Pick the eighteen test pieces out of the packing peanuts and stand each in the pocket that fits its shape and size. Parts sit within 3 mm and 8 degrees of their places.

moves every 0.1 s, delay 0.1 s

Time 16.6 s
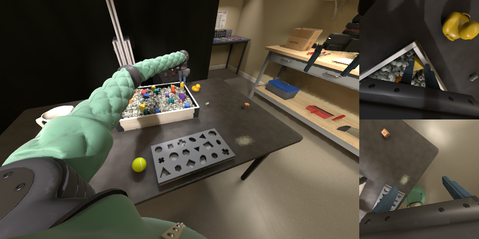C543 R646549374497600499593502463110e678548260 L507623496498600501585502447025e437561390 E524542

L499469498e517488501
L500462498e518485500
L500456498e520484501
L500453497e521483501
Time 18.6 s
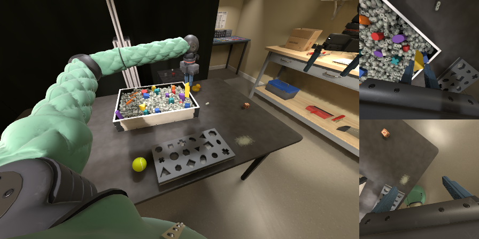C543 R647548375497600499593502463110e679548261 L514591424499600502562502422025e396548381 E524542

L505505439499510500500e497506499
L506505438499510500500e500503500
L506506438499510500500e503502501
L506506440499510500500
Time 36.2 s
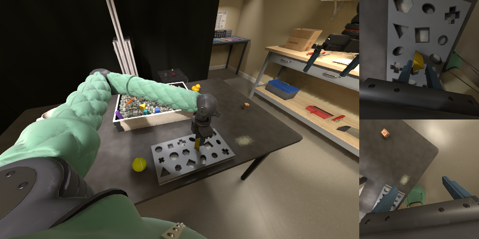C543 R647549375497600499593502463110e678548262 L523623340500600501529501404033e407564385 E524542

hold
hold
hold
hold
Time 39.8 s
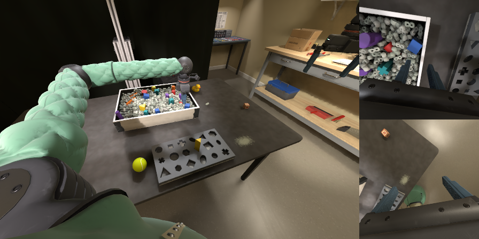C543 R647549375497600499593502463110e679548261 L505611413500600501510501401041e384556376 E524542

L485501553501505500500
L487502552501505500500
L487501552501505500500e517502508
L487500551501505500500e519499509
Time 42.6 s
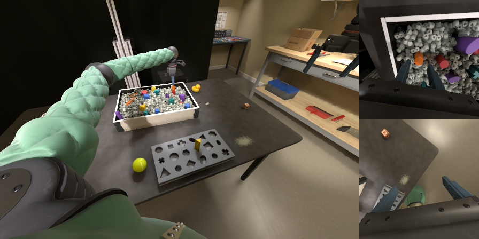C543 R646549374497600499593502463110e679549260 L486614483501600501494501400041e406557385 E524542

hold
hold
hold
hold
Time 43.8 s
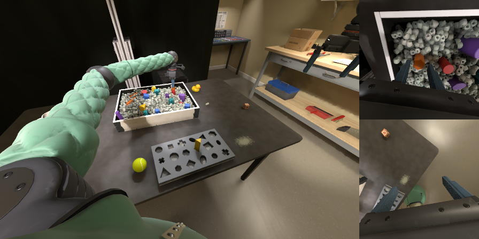C543 R646549374497600499593502463110e679549260 L486622483501600502497502400041e405561384 E524542

L499507499
hold
hold
L500498498500500500474
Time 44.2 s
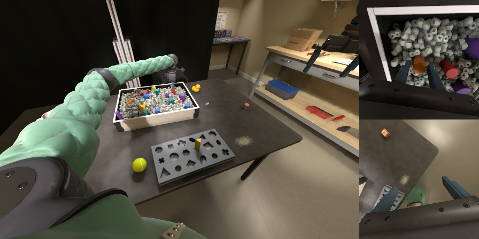C543 R646549374497600499593502463110e679549260 L485626483501600502497502400041e405563384 E524542

hold
hold
hold
hold
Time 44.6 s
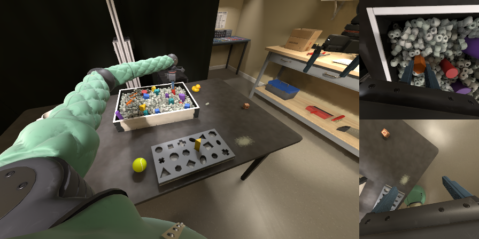C543 R646549374497600499593502463110e679549260 L485626483501600502497502400026e405563384 E524542

hold
hold
hold
hold
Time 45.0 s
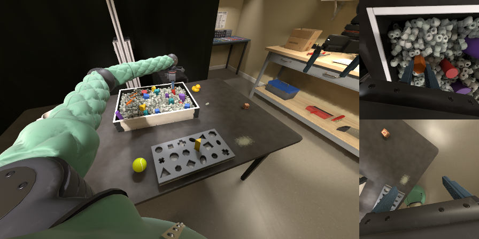C543 R646549374497600499593502463110e679549260 L485626483501600502497502400026e405563384 E524542

hold
hold
hold
hold
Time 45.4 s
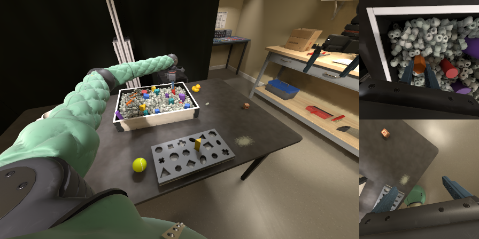C543 R646549374497600499593502463110e679549260 L485626483501600502497502400026e405563384 E524542

hold
hold
hold
hold
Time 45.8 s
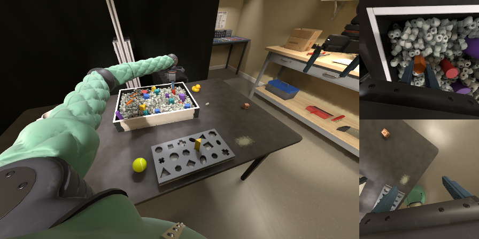C543 R646549374497600499593502463110e679549260 L485626483501600502497502400026e405563384 E524542

hold
hold
hold
hold
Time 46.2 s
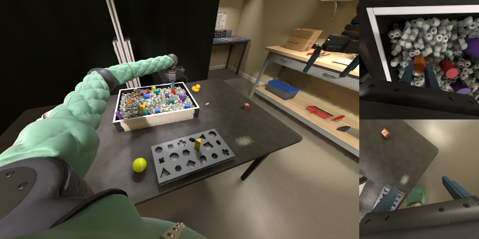C543 R646549374497600499593502463110e679549260 L485626483501600502497502400026e405563384 E524542

hold
hold
hold
hold
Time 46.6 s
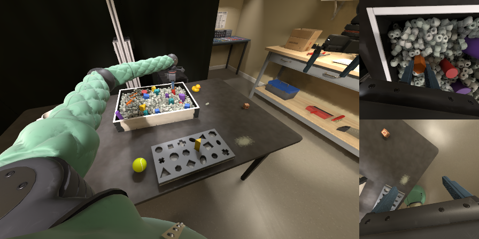C543 R646549374497600499593502463110e679549260 L485626483501600502497502400026e405563384 E524542

hold
hold
hold
hold
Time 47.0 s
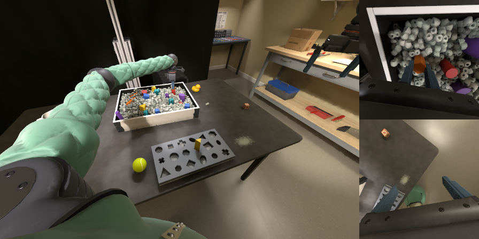C543 R646549374497600499593502463110e679549260 L485626483501600502497502400026e405563384 E524542

hold
hold
hold
hold
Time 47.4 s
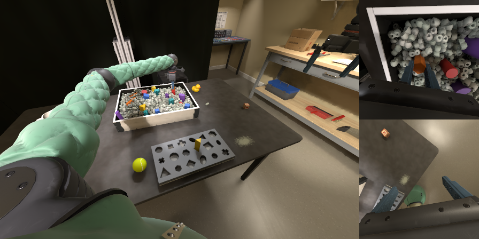C543 R646549374497600499593502463110e679549260 L485626483501600502497502400026e405563384 E524542

hold
hold
hold
hold
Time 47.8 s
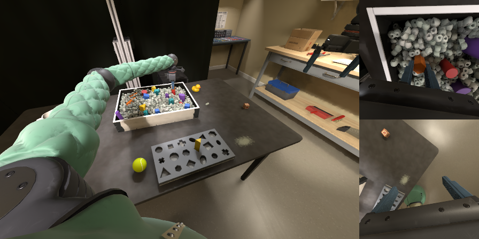C543 R646549374497600499593502463110e679549261 L485626483501600502497502400026e405563384 E524542

hold
hold
hold
hold
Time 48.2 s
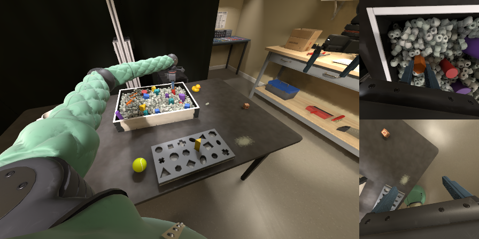C543 R646549374497600499593502463110e679549260 L485626483501600502497502400026e405563384 E524542

hold
hold
hold
hold
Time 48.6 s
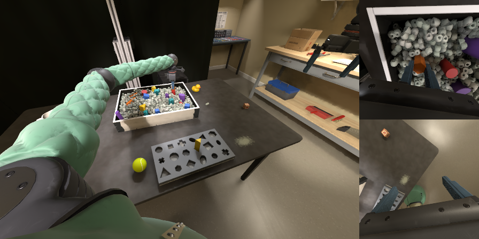C543 R646549374497600499593502463110e679549260 L485626483501600502497502400026e405563384 E524542

hold
hold
hold
hold
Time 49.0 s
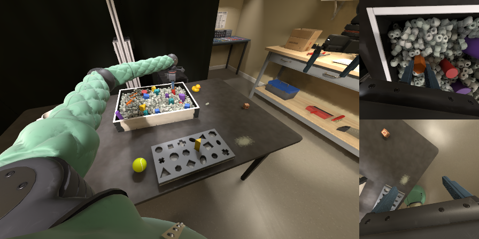C543 R646549374497600499593502463110e679549260 L485626483501600502497502400026e405563384 E524542

hold
hold
hold
hold
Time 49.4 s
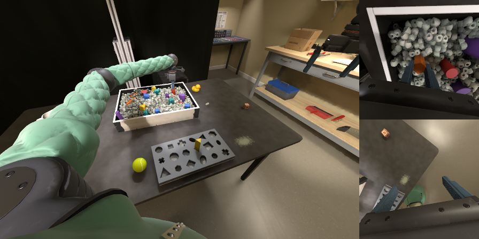C543 R646549374497600499593502463110e679549260 L485626483501600502497502400026e405563384 E524542

hold
hold
hold
hold
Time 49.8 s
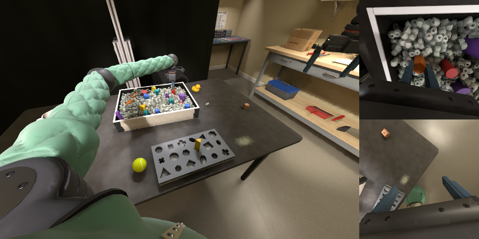C543 R646549374497600499593502463110e679549260 L485626483501600502497502400026e405563384 E524542

hold
hold
hold
hold
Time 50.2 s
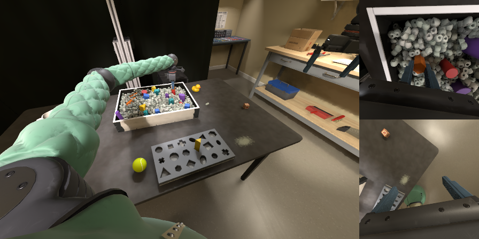C543 R646549374497600499593502463110e679549260 L485626483501600502497502400026e405563384 E524542

hold
hold
hold
hold
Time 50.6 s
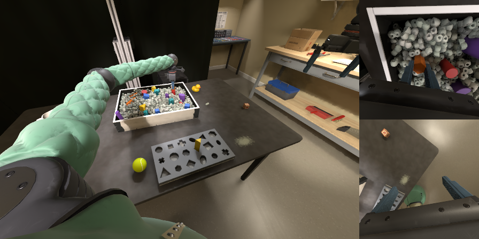C543 R646549374497600499593502463110e679549260 L485626483501600502497502400026e405563384 E524542

hold
hold
hold
hold
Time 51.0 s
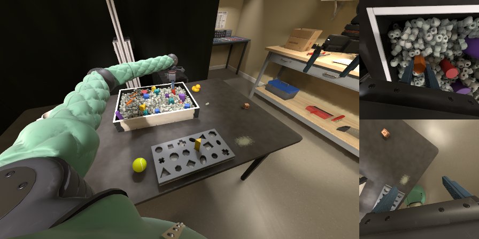C543 R646549374497600499593502463110e679549260 L485626483501600502497502400026e405563384 E524542

hold
hold
hold
hold
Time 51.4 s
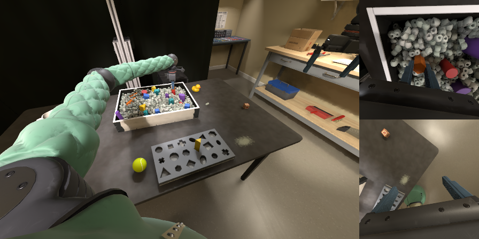C543 R646549374497600499593502463110e679549260 L485626483501600502497502400026e405563384 E524542

hold
hold
hold
hold
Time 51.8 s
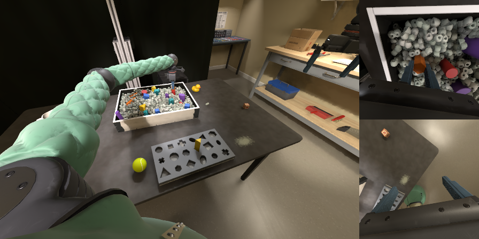C543 R646549374497600499593502463110e679549260 L485626483501600502497502400026e405563384 E524542

hold
hold
hold
hold
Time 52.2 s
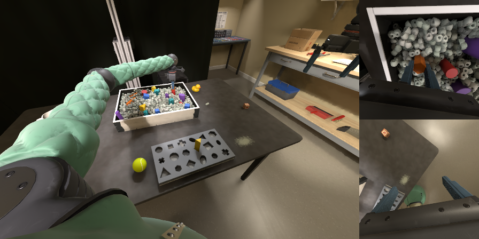C543 R646549374497600499593502463110e679549260 L485626483501600502497502400026e405563384 E524542

hold
hold
hold
hold
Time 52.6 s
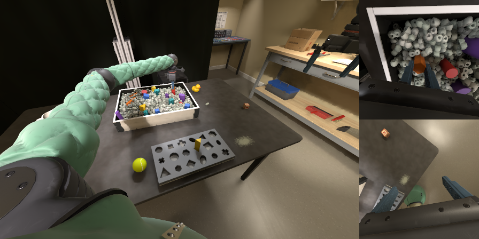C543 R646549374497600499593502463110e679549260 L485626483501600502497502400026e405563384 E524542

hold
hold
hold
hold
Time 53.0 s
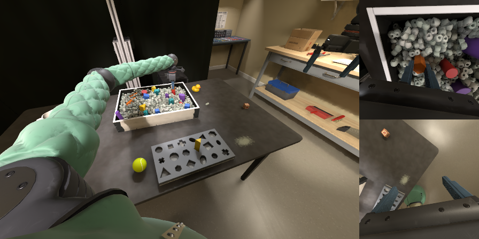C543 R646549374497600499593502463110e679549260 L485626483501600502497502400026e405563384 E524542

hold
hold
hold
hold
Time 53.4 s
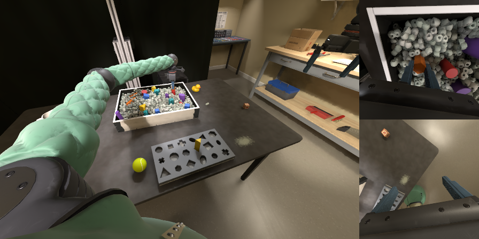C543 R646549374497600499593502463110e679549260 L485626483501600502497502400026e405563384 E524542

hold
hold
hold
hold
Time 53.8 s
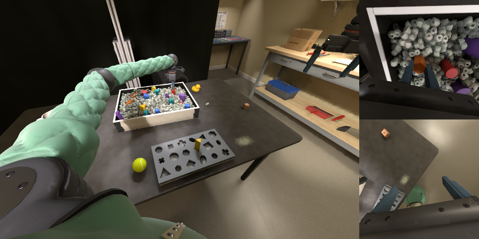C543 R646549374497600499593502463110e679549260 L485626483501600502497502400026e405563384 E524542

hold
hold
hold
hold
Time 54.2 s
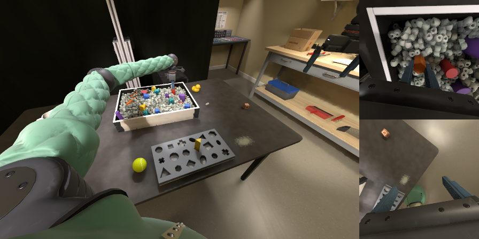C543 R646549374497600499593502463110e679549260 L485626483501600502497502400026e405563384 E524542

hold
hold
hold
hold
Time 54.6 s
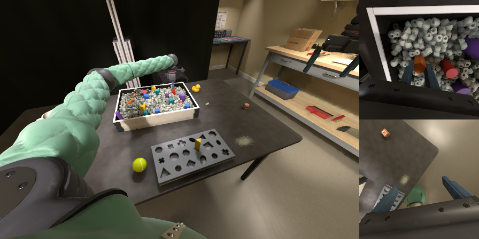C543 R646549374497600499593502463110e679549260 L485626483501600502497502400026e405563384 E524542

hold
hold
hold
hold
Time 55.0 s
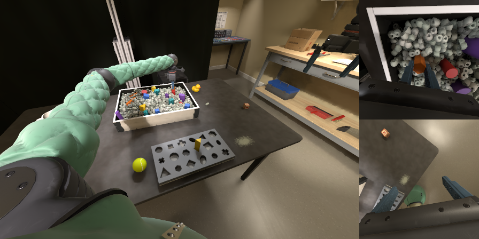C543 R646549374497600499593502463110e679549260 L485626483501600502497502400026e405563384 E524542

hold
hold
hold
hold
